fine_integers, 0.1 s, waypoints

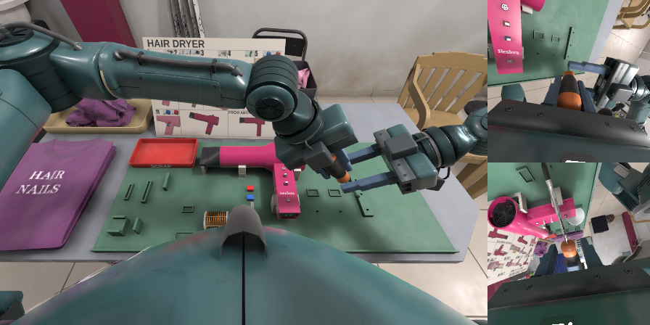R 332 -194 183, 0 83 -55, -100 0 0, 45. L 332 -169 206, 0 -64 -77, -1 -77 64, 29. Base. Head 0 52. Camera 105 0 509, 62 0 -78, 0 -100 0
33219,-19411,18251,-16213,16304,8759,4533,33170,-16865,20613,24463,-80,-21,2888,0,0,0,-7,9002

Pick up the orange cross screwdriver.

33241,-21571,19565,-16234,16334,8715,4533,33152,-16886,20688,24494,83,-27,0,-44,-13,-4,10,8970
